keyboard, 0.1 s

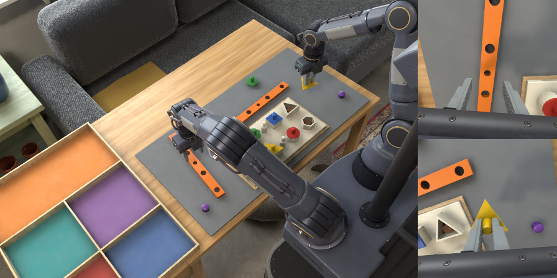R 290 1127 1066, 0 100 0, 89 0 45, 15. L -137 1152 776, 1 100 0, 82 0 57, 50. Base. Camera 1233, -6 81 59, 100 7 0

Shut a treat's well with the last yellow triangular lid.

R> a10 s12 q3 x5
